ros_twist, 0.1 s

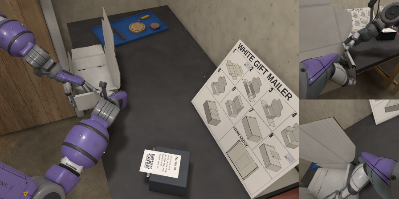R 511 30 882, -7 92 -40, 91 -11 -40, 62, tips 23 -7 124, 14 99 125, 7 43 75, -10 40 66. L 404 77 846, -15 -40 -91, -95 32 1, 62, tips 19 -32 126, 22 -112 122, 4 -107 126, -14 -108 122. Base. Camera 242 -648 1615, 38 56 -74, 82 -57 0

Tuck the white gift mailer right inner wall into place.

right_twist: {linear: {x: -0.012, y: 0.006, z: -0.023}, angular: {x: -0.04, y: -0.54, z: -0.03}}
right_gripper: {position: 0.047}
right_thumb: {thumb_x: -0.010, thumb_y: 0.003, thumb_z: -0.001}
right_index: {index_x: 0.000, index_y: 0.000, index_z: 0.000}
right_middle: {middle_x: 0.000, middle_y: 0.000, middle_z: 0.000}
right_ring: {ring_x: 0.000, ring_y: 0.000, ring_z: 0.000}
left_twist: {linear: {x: 0.000, y: 0.000, z: 0.000}, angular: {x: 0.00, y: 0.00, z: 0.00}}
left_gripper: {position: 0.047}
left_thumb: {thumb_x: 0.000, thumb_y: 0.000, thumb_z: 0.000}
left_index: {index_x: 0.000, index_y: 0.000, index_z: 0.000}
left_middle: {middle_x: 0.000, middle_y: 0.000, middle_z: 0.000}
left_ring: {ring_x: 0.000, ring_y: 0.000, ring_z: 0.000}
cmd_vel: {linear: {x: 0.000, y: 0.000}, angular: {z: 0.00}}
